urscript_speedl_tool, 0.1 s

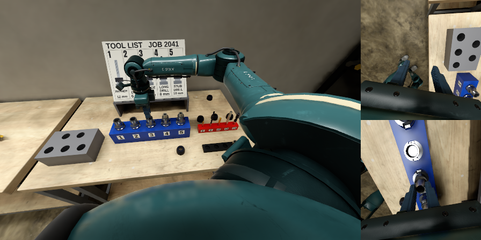R -149 373 407, 0 100 0, -10 0 99, 21. L -502 281 102, 0 100 0, 17 0 99, 50. Base. Head -40 46. Camera 1332, 0 72 70, 100 0 0

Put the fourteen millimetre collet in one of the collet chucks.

speedl(in_tool([-0.003, -0.001, 0.022, 0.00, 0.00, 0.00]), a=5) # right
rq_move(255) # right
speedl(in_tool([0.000, 0.000, 0.000, 0.00, 0.00, 0.00]), a=5) # left
rq_move(139) # left
set_base([0.000, 0.000, 0.00])
set_head([0.00, 0.00])
